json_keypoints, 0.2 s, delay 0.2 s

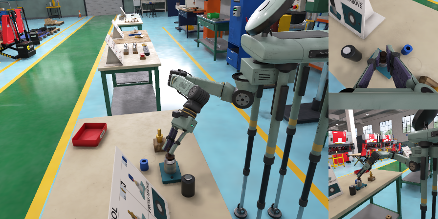R 623 379 123, 52 50 -70, 69 -72 -1, 15. Base. Camera 624 1212 702, 1 -90 -44, -100 1 -4
{"arm": {"points": [560.9, 319.1, 206.9, 610.8, 391.6, 123.4, 635.0, 366.1, 123.2]}, "base": [0.0, 0.0, 0.000]}

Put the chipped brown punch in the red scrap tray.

{"arm": {"points": [560.6, 318.8, 270.6, 615.8, 386.1, 187.3, 629.9, 371.3, 187.2]}, "base": [-0.1, 0.0, 0.000]}
